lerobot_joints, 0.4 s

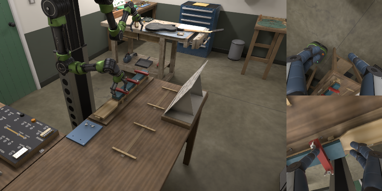R joints -9 -9 115 36 -88 118, 413 -106 981, 0 -1 -100, -26 -97 1, 78, tips 0 -47 145, 12 48 146, -12 48 147. L joints 98 19 110 39 -108 131, 78 700 1148, 0 0 -100, 87 50 0, 71, tips 0 45 145, 12 -43 146, -12 -44 146. Torso joints 782. Base. Camera 1129 -1088 1787, -39 72 -57, 88 48 2
{"right_j1.pos": -8.6, "right_j2.pos": -8.9, "right_j3.pos": 114.8, "right_j4.pos": 35.7, "right_j5.pos": -88.1, "right_j6.pos": 118.2, "right_grip.pos": 62, "right_thumb_x.pos": 0.0, "right_thumb_y.pos": -46.8, "right_thumb_z.pos": 145.4, "right_index_x.pos": 11.5, "right_index_y.pos": 48.4, "right_index_z.pos": 146.3, "right_middle_x.pos": -11.5, "right_middle_y.pos": 47.9, "right_middle_z.pos": 146.8, "left_j1.pos": 98.1, "left_j2.pos": 19.2, "left_j3.pos": 110.4, "left_j4.pos": 38.7, "left_j5.pos": -107.6, "left_j6.pos": 131.1, "left_grip.pos": 57, "left_thumb_x.pos": 0.0, "left_thumb_y.pos": 45.1, "left_thumb_z.pos": 145.4, "left_index_x.pos": 11.5, "left_index_y.pos": -43.1, "left_index_z.pos": 146.2, "left_middle_x.pos": -11.5, "left_middle_y.pos": -43.8, "left_middle_z.pos": 146.3, "t1.pos": 781.7, "forward.pos": 0.0, "left.pos": 0.0, "turn_left.pos": 0.0}

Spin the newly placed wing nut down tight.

{"right_j1.pos": -10.2, "right_j2.pos": -7.5, "right_j3.pos": 113.5, "right_j4.pos": 35.3, "right_j5.pos": -87.3, "right_j6.pos": 119.5, "right_grip.pos": 66, "right_thumb_x.pos": 0.0, "right_thumb_y.pos": -53.7, "right_thumb_z.pos": 145.3, "right_index_x.pos": 11.5, "right_index_y.pos": 48.3, "right_index_z.pos": 146.4, "right_middle_x.pos": -11.5, "right_middle_y.pos": 47.8, "right_middle_z.pos": 146.9, "left_j1.pos": 98.1, "left_j2.pos": 19.2, "left_j3.pos": 110.4, "left_j4.pos": 38.7, "left_j5.pos": -107.6, "left_j6.pos": 131.1, "left_grip.pos": 57, "left_thumb_x.pos": 0.0, "left_thumb_y.pos": 45.6, "left_thumb_z.pos": 144.9, "left_index_x.pos": 11.5, "left_index_y.pos": -43.5, "left_index_z.pos": 146.2, "left_middle_x.pos": -11.5, "left_middle_y.pos": -43.4, "left_middle_z.pos": 146.2, "t1.pos": 781.7, "forward.pos": 0.0, "left.pos": 0.1, "turn_left.pos": 0.0}
